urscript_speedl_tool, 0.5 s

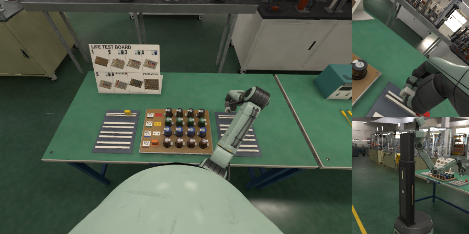R 293 671 525, 0 100 1, 3 -1 100, 10, tips 20 40 148, 31 70 150, 9 69 150, -13 50 69. Base. Head 0 55. Camera 769, 0 82 57, 100 0 0

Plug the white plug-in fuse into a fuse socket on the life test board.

speedl(in_tool([0.169, -0.051, -0.051, 0.01, 0.01, -0.03]), a=5)
rq_move(255)
set_thumb([0.000, 0.000, 0.000])
set_index([0.000, 0.000, 0.000])
set_middle([0.000, 0.000, 0.000])
set_ring([0.000, 0.002, -0.003])
set_base([0.000, 0.000, 0.000])
set_head([0.00, 0.00])
